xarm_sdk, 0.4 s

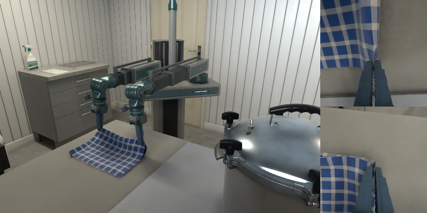R 399 -507 71, -9 -8 -99, -71 71 1, 4. L 596 -311 70, 7 7 -100, -72 69 -1, 3. Camera 1536 -403 597, -92 18 -35, 20 98 -1
right.set_servo_cartesian([398.7, -507.3, 70.7, 179.6, -7.0, -135.0])
right.set_gripper_position(43)
left.set_servo_cartesian([595.9, -311.3, 70.1, -179.7, 5.6, -133.5])
left.set_gripper_position(35)

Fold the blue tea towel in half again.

right.set_servo_cartesian([398.3, -506.8, 39.3, 179.6, -7.0, -135.0])
right.set_gripper_position(66)
left.set_servo_cartesian([595.4, -310.8, 38.8, -179.7, 5.6, -133.5])
left.set_gripper_position(0)
